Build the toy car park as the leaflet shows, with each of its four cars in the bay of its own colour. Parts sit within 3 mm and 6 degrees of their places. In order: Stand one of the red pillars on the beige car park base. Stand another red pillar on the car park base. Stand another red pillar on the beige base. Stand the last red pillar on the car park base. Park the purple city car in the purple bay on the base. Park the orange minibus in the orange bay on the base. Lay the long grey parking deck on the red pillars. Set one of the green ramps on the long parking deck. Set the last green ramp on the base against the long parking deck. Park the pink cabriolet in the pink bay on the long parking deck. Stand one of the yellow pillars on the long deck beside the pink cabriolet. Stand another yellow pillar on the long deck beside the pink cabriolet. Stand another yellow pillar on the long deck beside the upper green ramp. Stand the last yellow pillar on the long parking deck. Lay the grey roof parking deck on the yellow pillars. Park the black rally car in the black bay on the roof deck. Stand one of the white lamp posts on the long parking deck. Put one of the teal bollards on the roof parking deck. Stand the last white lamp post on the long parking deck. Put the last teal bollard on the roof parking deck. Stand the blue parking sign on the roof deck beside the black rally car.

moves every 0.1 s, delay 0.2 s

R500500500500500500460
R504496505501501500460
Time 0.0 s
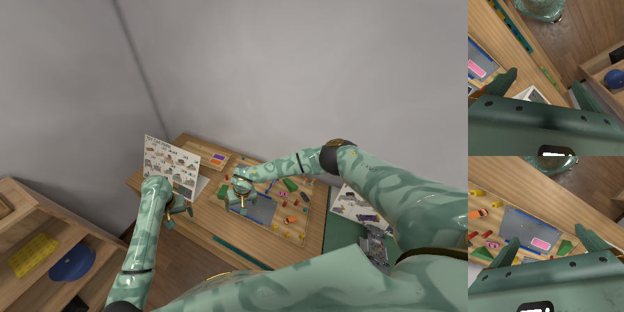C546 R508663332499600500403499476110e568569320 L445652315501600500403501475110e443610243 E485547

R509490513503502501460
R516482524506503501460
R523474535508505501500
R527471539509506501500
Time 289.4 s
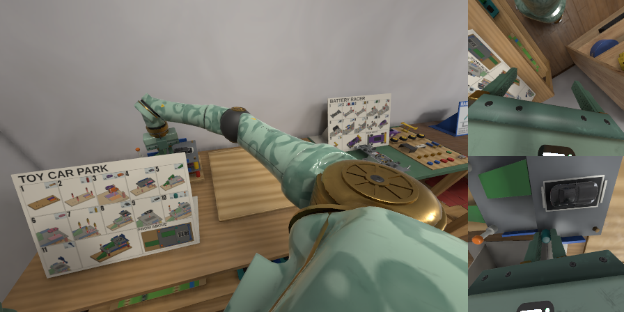C538 R435598372500600500591500541019e503545347 L421568247500600501441501419110e392512179 E446539

R501500499
hold
hold
R500500500500500500510
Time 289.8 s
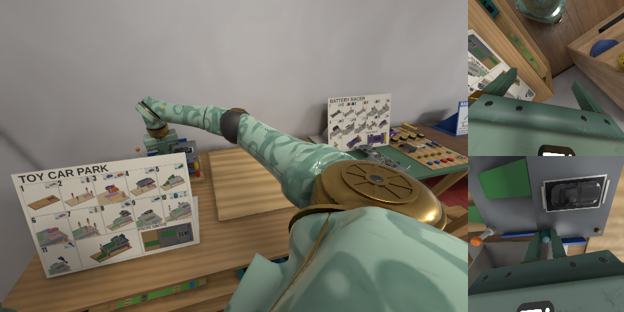C538 R435599372500600500591500541019e503546347 L421568247500600501441501419110e393512179 E446539

R500500500500500500509
hold
hold
R501498499
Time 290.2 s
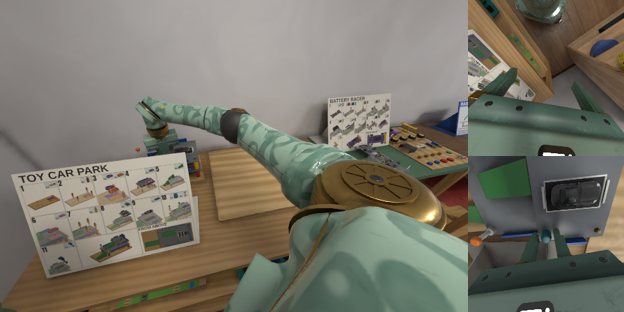C538 R435599372500600500591500541029e503546347 L421568247500600501441501419110e393512179 E446539

R503489500
R506478502
R522475507500502500500
R543481514500505500500
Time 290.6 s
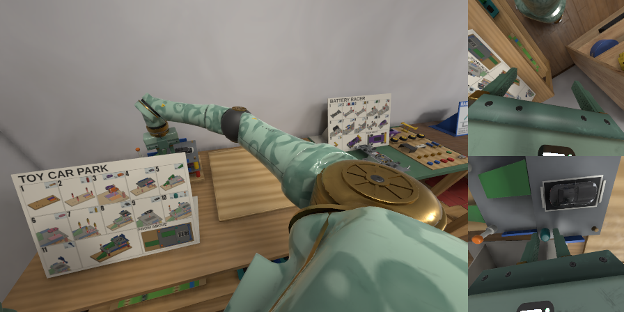C538 R436596373500600500591500541028e504545348 L421568247500600501441501419110e393512179 E446539

R558491519500507500500
R563500520499507500496
R564506520499507500500
R564509521500506499500
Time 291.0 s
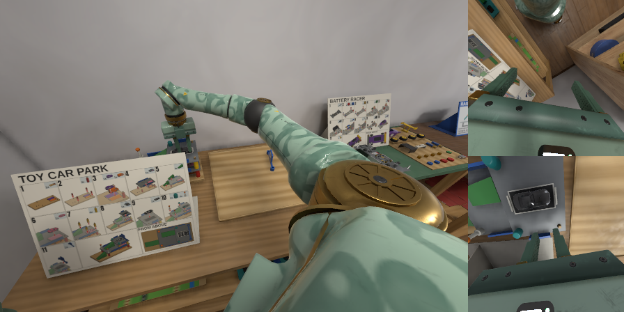C538 R454590379499600501594500534024e520542354 L421568247500600501441501419110e392513179 E446539

R564511521500506499500
R563513520499507499500
R563513520499507500500
R563513520500506500500
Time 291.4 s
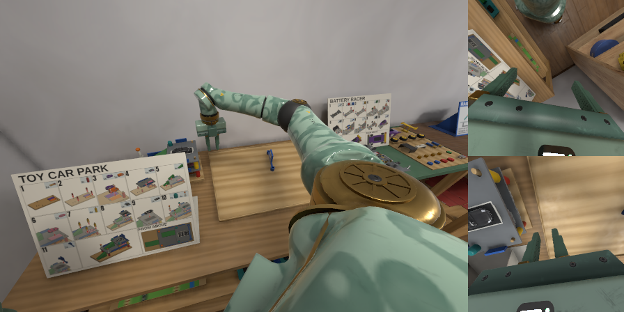C538 R482594388500600500597500525024e544543356 L421568247500600501441501419110e392513179 E446539

R563513520500506499500
R562513519500506499500
R562513519500506500500
R563513520500507500500
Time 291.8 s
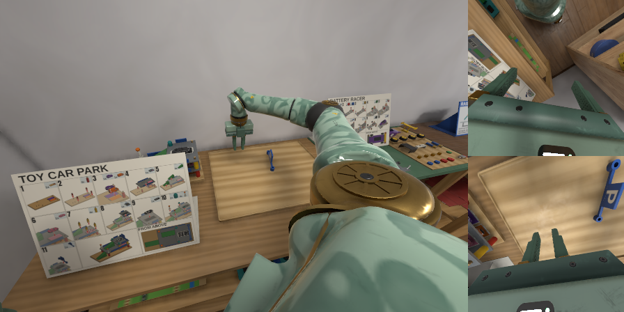C538 R512601398500600500599500514024e567542350 L421568247500600501441501419110e392512179 E446539

R561512520500507500500
R559512519500507499500
R549510515500505499500
R535506511501504500500
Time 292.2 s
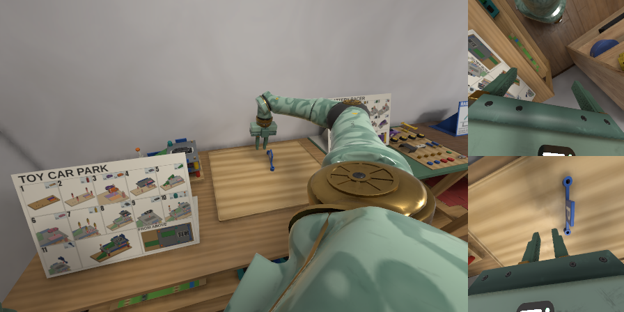C538 R535606406499600499600501505024e575540347 L421568247500600501441501419110e392513179 E446539

R519503506
R507501502
hold
hold
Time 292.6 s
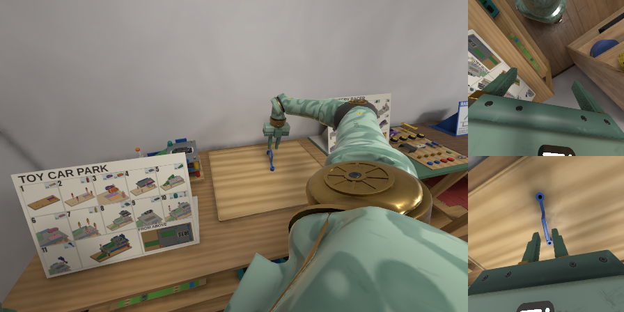C538 R548609410499600500600501500024e578540345 L421568247500600501441501419110e392512179 E446539

R500499499
hold
R499507499500502500500
R498518499499504500500
R498523499500504500500
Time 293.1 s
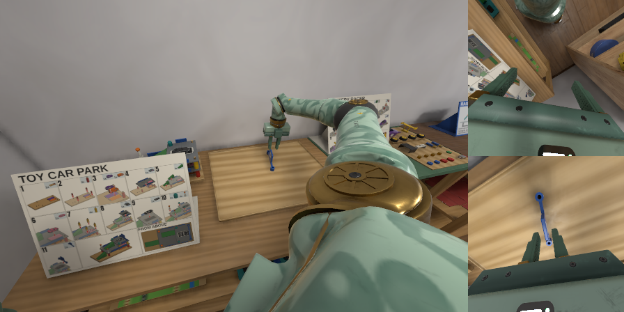C538 R549609410500600500600500500024e579540345 L421568247500600501441501419110e392512179 E446539

R500522499
R500517499
R501512499
R500507500
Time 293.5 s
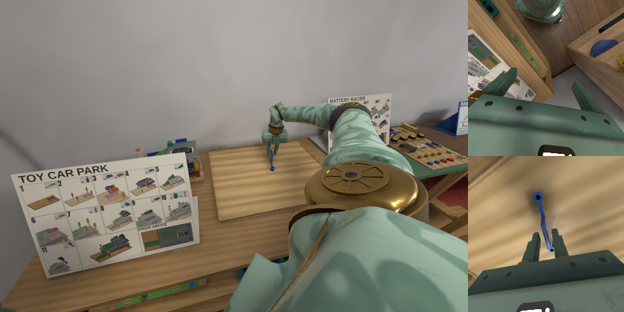C538 R548619409500600500600500495024e577542346 L421568247500600501441501419110e392512179 E446539

R500503500
R500501500
hold
hold
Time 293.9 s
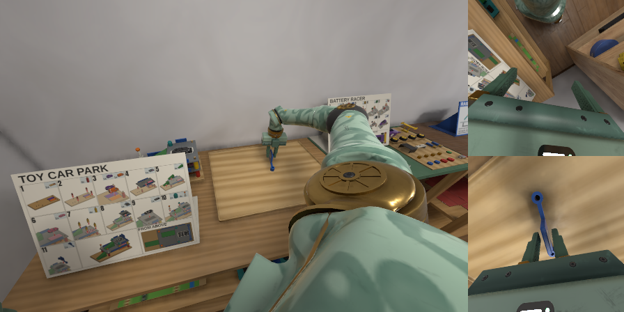C538 R548622409500600500600500496024e576543346 L421568247500600501441501419110e392512179 E446539

R500499499500500500476
hold
R501500500
R501500500
hold
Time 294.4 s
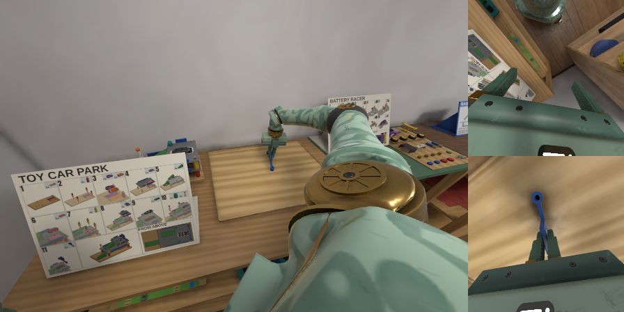C538 R548622409500600500600500496008e576543346 L421568247500600501441501419110e392512179 E446539

hold
R496488499
R488477498499499500500
R471472495500497500500
R454472493500495500500
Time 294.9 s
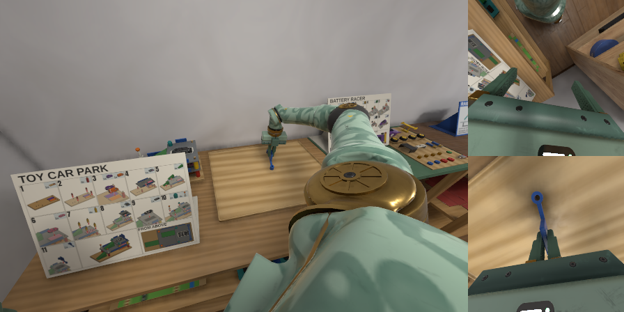C538 R547619409500600500600500496008e576542346 L421568247500600501441501419110e392512179 E446539

R444474492500494500500
R441477491499494500500
R440478490500494500500
R440477490500494500500
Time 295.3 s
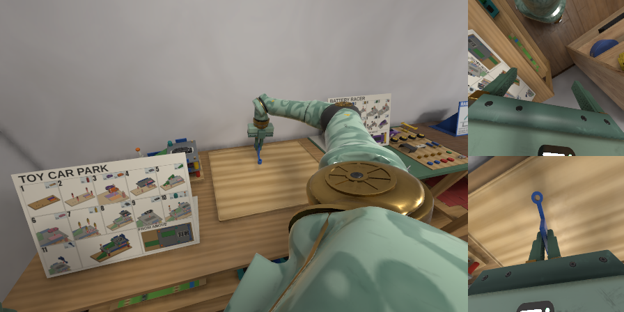C538 R526607406499600500600501503008e572542348 L421568247500600501441501419110e393512179 E446539

R440477491500494500500e462497511
R441477491500494500500
R441476491500494501500
R441477490500494501500
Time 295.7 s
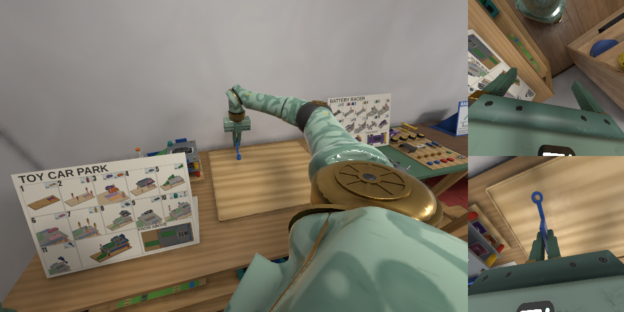C538 R500597402500600500599500513008e557543353 L421568247500600501441501419110e392512179 E446539

R441477490500494500500
R441478491500494500500
R442481491500494500500
R446486491501494500500
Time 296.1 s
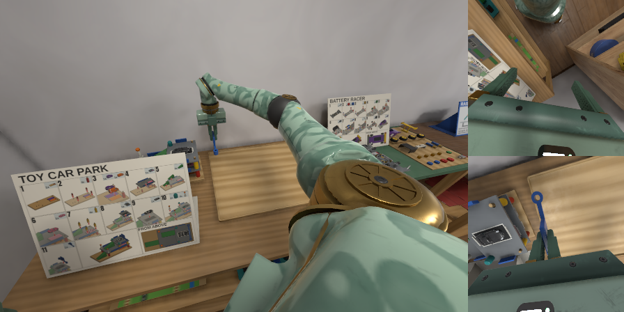C538 R475587398500600499598500522008e536540356 L421569247500600501441501419110e392512179 E446539

R463499494501496501500
R482512497
R495512499
R500504500500500500500
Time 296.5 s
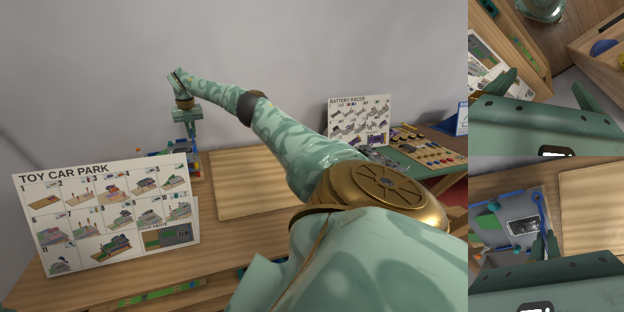C538 R455584395500600499596500528008e514536352 L421569247500600501441501419110e393512180 E446539

hold
hold
R500500500
R500502500501500500500
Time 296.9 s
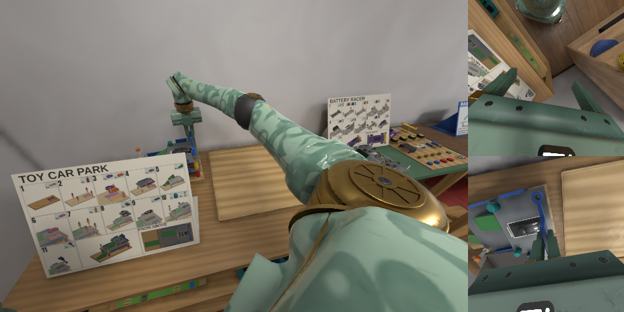C538 R454586395500600499596501528008e513538352 L421569247500600501441501419110e393512179 E446539

R500504500502500499500
R500505500502500499500
R499505500502500500500
R500504500
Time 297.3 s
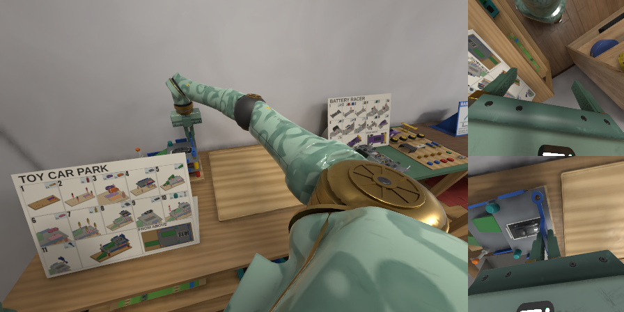C538 R454587395501600501596499528008e513538352 L421569247500600501441501419110e392513179 E446539

R501503499
R501502499
R500502500
R500502500
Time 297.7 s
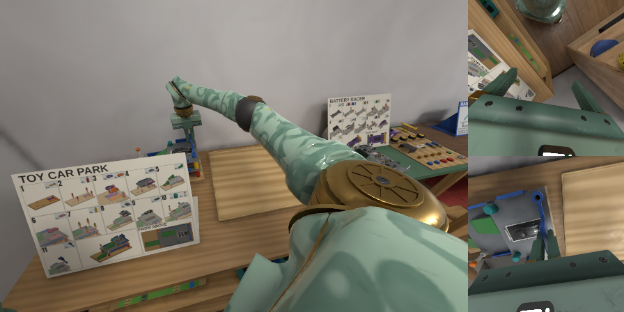C538 R454589395500600502596499528008e513540352 L421569247500600501441501419110e392513179 E446539

R500502499
R501503499
R501504500
R501503500
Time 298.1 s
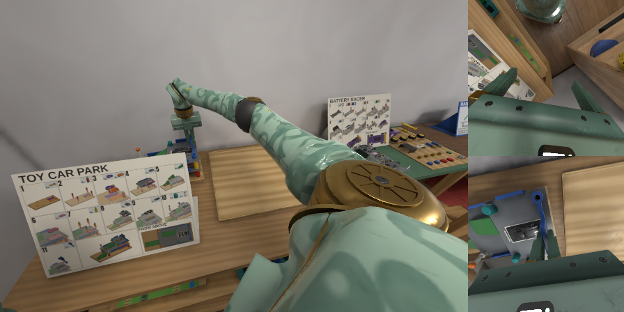C538 R454591395500600502596499528008e513540352 L421569247500600501441501419110e393513179 E446539

hold
hold
R500500500500500500510
R500500500500500500509
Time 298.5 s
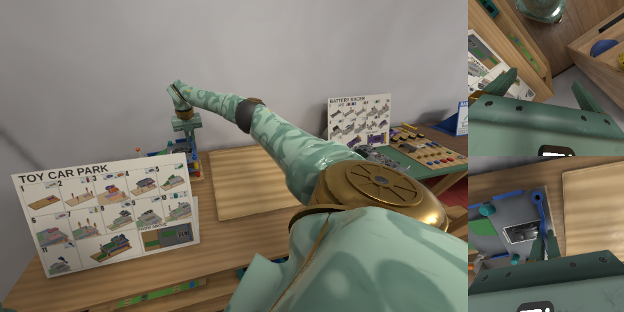C538 R454592395500600502596499528008e513541352 L421569247500600501441501419110e393513179 E446539

hold
hold
R500496499
R500486499
R501474500
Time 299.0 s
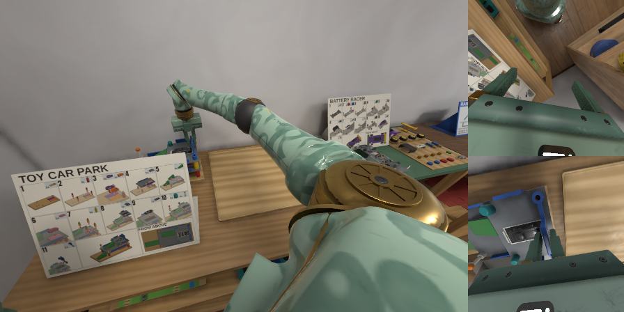C538 R454592395500600502596499528017e513541352 L421569247500600501441501419110e392513179 E446539

R504462499
R510458496500501500534
R525465490
R538475486
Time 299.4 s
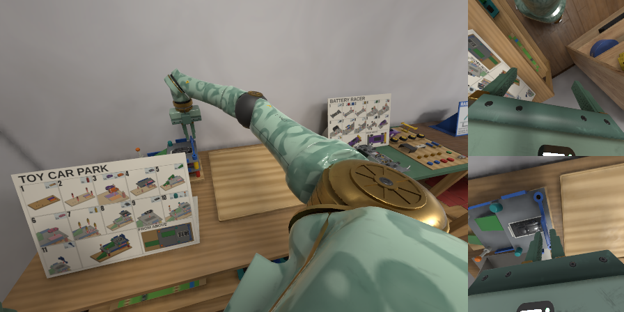C538 R455582395500600502596499528017e514535352 L421569247500600501441501419110e393512179 E446539

R545484485
R542489485
R532493488
R521496492
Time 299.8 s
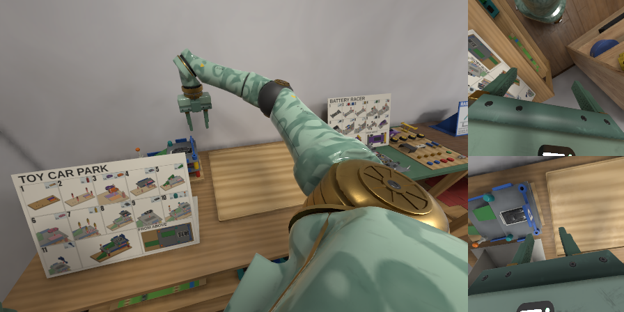C538 R469570390500600503596499528051e532531355 L421568247500600501441501419110e392513179 E446539

R511499496
hold
hold
hold
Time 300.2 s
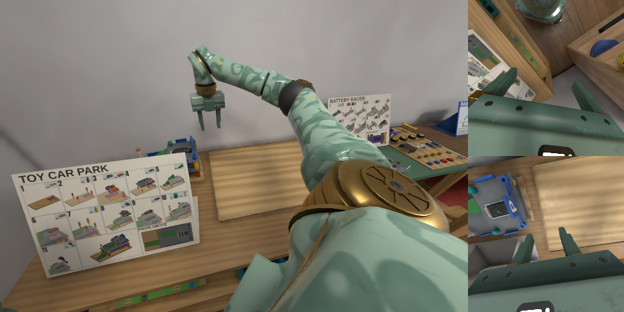C538 R478568386500600503596499528051e543531356 L421569247500600501441501419110e392513179 E446539

hold
hold
hold
hold
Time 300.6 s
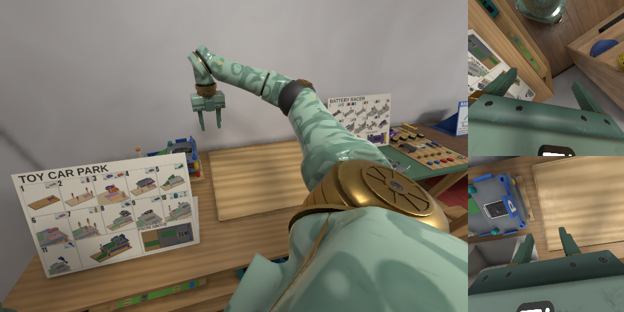C538 R479568386501600502596499528051e543531356 L421569247500600501441501419110e392513179 E446539

hold
hold
hold
hold
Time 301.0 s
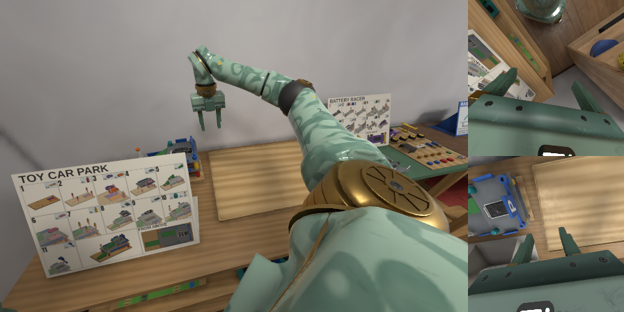C538 R479568386501600502596499528051e543531356 L421569247500600501441501419110e392513179 E446539

done
